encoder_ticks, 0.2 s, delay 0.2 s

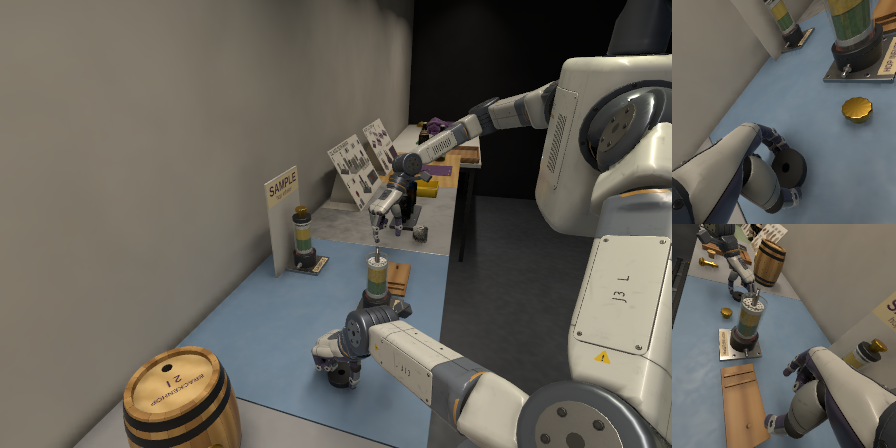R joints 63 64 -91 107 89 -34 -12, 470 -204 133, -13 12 -98, 64 77 1, 41, tips 15 8 125, 15 85 126, 6 43 74, -10 40 66, -21 39 60. L joints 18 52 -51 103 37 -40 18, 472 226 19, 0 0 -100, -87 50 0, 52, tips 15 -13 124, 24 -81 125, 6 -81 125, -10 -40 60, -21 -40 54. Torso joints 872. Base. Camera 283 722 608, 32 -85 -42, -94 -34 -4
2770,2771,1013,3263,3061,1659,1913,41,15,8,125,15,85,126,6,43,74,-10,40,66,-21,39,60,2253,2642,1467,3220,2464,1595,2249,52,15,-13,124,24,-81,125,6,-81,125,-10,-40,60,-21,-40,54,872,0,0,2048

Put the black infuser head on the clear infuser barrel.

2770,2771,1013,3263,3061,1659,1913,41,15,8,125,15,86,126,7,43,74,-10,40,66,-21,39,60,2254,2644,1468,3226,2466,1591,2251,38,16,-28,123,23,-72,124,6,-73,123,-10,-42,57,-21,-41,52,872,0,0,2048
